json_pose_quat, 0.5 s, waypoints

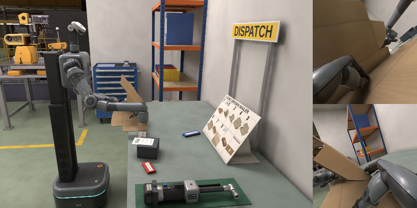R 508 -226 926, -54 70 -47, 67 69 26, 96, tips 17 -13 122, 29 103 124, 6 107 124, -18 106 121. L 468 -8 862, 61 -42 -67, -55 38 -75, 0, tips 15 -50 120, 24 -53 126, 6 -54 126, -13 -50 120. Base. Camera 497 -1814 1522, 10 94 -31, 100 -10 1
{"right": {"position": [0.508, -0.226, 0.926], "rotation": [0.424, -0.258, -0.816, -0.296], "gripper": 0.096, "thumb": [0.017, -0.013, 0.122], "index": [0.029, 0.103, 0.124], "middle": [0.006, 0.107, 0.124], "ring": [-0.018, 0.106, 0.121]}, "left": {"position": [0.468, -0.008, 0.862], "rotation": [0.190, -0.424, 0.808, -0.361], "gripper": 0.000, "thumb": [0.015, -0.050, 0.120], "index": [0.024, -0.053, 0.126], "middle": [0.006, -0.054, 0.126], "ring": [-0.013, -0.050, 0.120]}, "base": [0.000, 0.000, 0.000]}

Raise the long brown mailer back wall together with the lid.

{"right": {"position": [0.506, -0.237, 0.898], "rotation": [0.304, -0.116, -0.933, -0.151], "index": [0.029, 0.105, 0.124], "ring": [-0.018, 0.107, 0.121]}, "left": {"position": [0.469, -0.008, 0.847], "rotation": [0.183, -0.425, 0.813, -0.353], "thumb": [0.019, -0.060, 0.116], "index": [0.023, -0.039, 0.120], "middle": [0.006, -0.045, 0.121], "ring": [-0.013, -0.049, 0.119]}}
